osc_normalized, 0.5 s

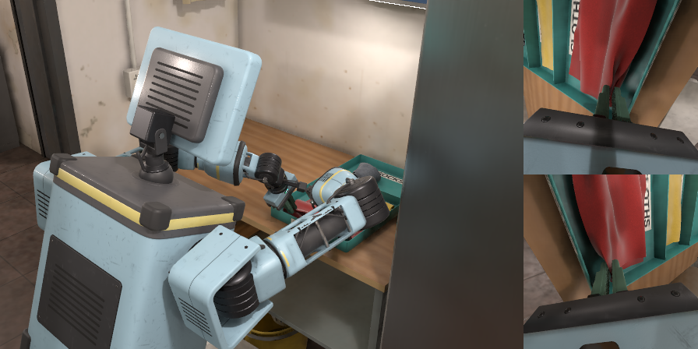R 654 -102 41, 52 3 -85, 85 0 52, 7. L 657 85 40, 51 -4 -86, -86 0 -51, 7. Base. Camera -540 -840 969, 66 58 -47, 66 -75 0

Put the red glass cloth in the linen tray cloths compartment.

[-0.042, 0.000, 0.134, 0.004, -0.003, 0.004, 0.63, -0.037, 0.003, 0.133, 0.003, 0.000, -0.008, 0.64, 0.000, 0.000, 0.000]
